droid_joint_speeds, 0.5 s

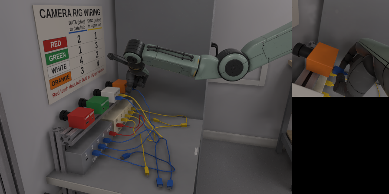R joints -25 53 50 -43 -95 101, 811 182 161, 28 1 -96, 22 -97 6, 3, tips 21 40 128, 24 71 131, 8 54 76, -14 52 68. Torso joints 631. Camera 197 963 512, 53 -77 -36, -83 -56 0

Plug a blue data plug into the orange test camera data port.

[0.00, 0.11, -0.23, 0.00, 0.08, 0.08, 1.00, 0.000, 0.002, 0.000, -0.001, -0.003, -0.001, 0.000, 0.000, 0.000, 0.000, 0.000, -0.002, 0.000]
